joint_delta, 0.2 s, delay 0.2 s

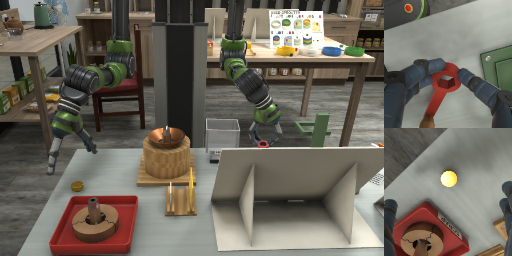R joints 10 8 96 -18 -68 -153, 562 -334 854, 0 -1 -100, -82 57 0, 126, tips 0 -76 146, 12 74 146, -12 75 147. L joints 0 -13 110 -39 -86 -115, 383 295 807, -9 5 -99, 38 92 1, 21, tips 0 19 144, 12 -12 145, -12 -25 146. Torso joints 656. Base. Camera 1419 -36 1356, -90 6 -43, 6 100 1

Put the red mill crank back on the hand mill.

Rt500500500i500500500m500500500 L515465632525496464485t500480492i500512496m500527489 B500500500
